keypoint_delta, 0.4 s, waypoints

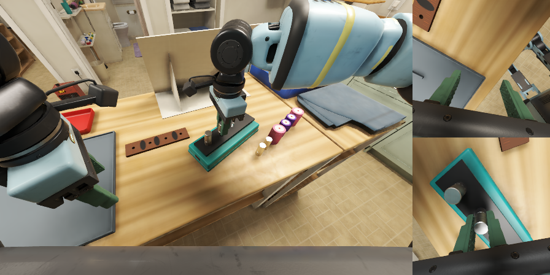R 47 296 279, 0 100 0, -30 0 95, 19. L -184 238 91, 0 100 0, 66 0 -75, 66. Base. Head 0 51. Camera 383, 0 77 63, 100 0 0

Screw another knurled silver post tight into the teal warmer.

R500500500503500490497500510 L500500500
